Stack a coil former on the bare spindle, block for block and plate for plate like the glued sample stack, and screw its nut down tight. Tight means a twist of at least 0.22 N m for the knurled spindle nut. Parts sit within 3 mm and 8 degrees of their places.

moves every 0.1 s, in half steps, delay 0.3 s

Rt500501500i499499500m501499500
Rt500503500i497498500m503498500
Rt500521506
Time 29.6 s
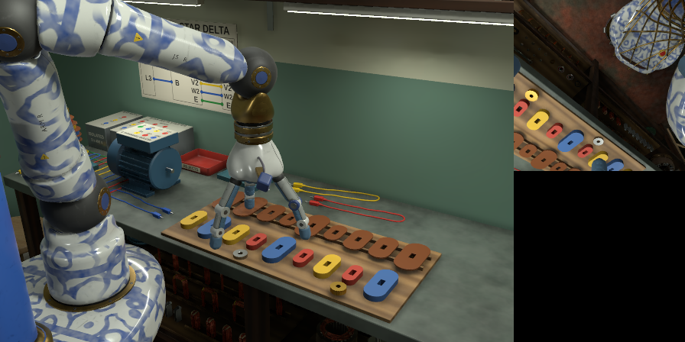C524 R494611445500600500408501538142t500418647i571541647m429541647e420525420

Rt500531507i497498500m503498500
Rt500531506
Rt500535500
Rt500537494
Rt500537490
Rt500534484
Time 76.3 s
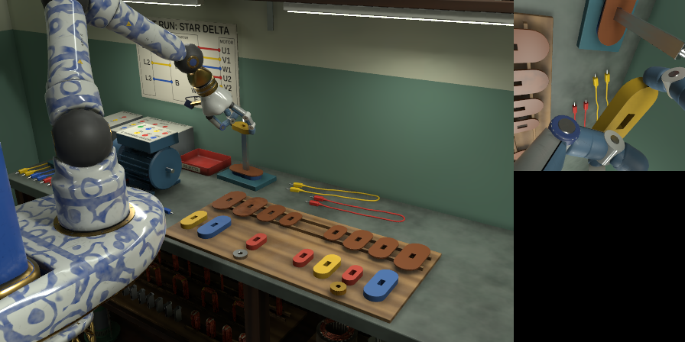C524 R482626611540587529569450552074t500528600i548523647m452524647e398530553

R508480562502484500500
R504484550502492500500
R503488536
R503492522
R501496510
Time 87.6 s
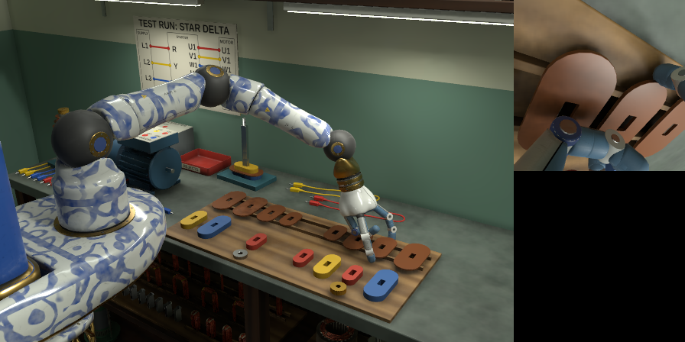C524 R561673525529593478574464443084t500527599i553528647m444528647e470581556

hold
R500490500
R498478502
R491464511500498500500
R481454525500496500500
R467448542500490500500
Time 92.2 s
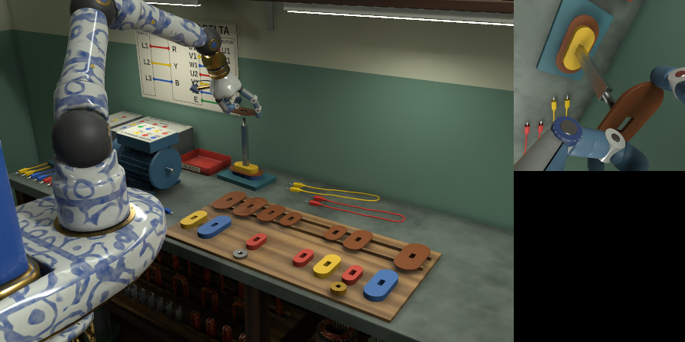C524 R483624630527592530562460567085t500528601i551528647m443528646e408539562

R502512498
R500506500
hold
hold
hold
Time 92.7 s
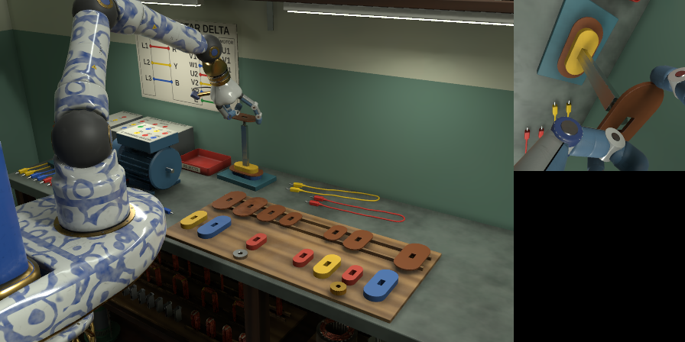C524 R483628630527592530562460567085t500528601i551528647m443528646e408540563

R500508500
R500518500
R500526500
R500530498
R500540498
R500550500
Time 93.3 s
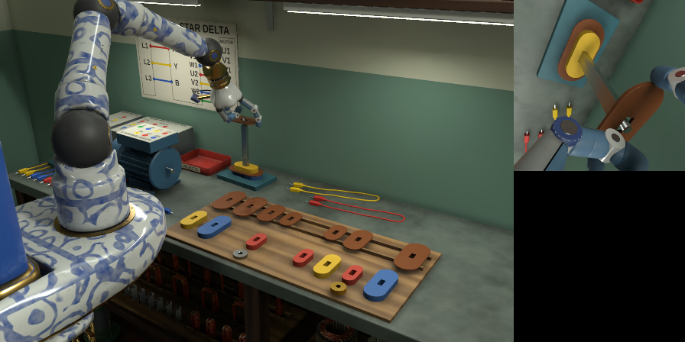C524 R483632630526592530562460567085t500528601i551528647m443528646e409541564

R502560500e508528519
R500568500
R500572498
R500572498
R500566500
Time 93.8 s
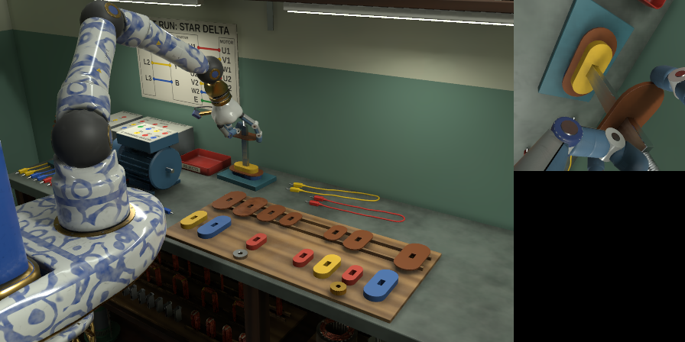C524 R483646630526592530562460567085t500528601i551528647m443528646e411547568

R500560500
R500548498
R500532498
R500520500
R500512500
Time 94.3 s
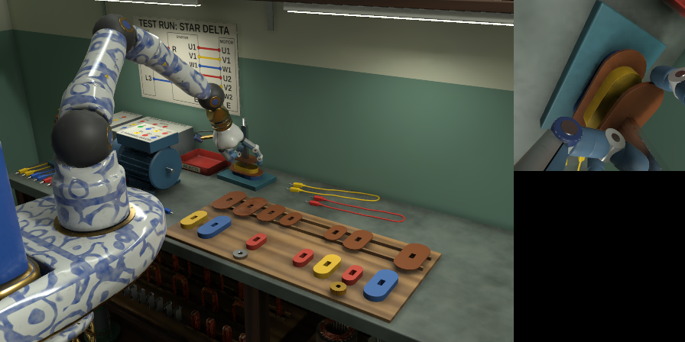C524 R483663630526592530562460567085t500528601i551528647m443528646e416555572

R500506500
hold
hold
hold
Rt500499498i508505500m493504500
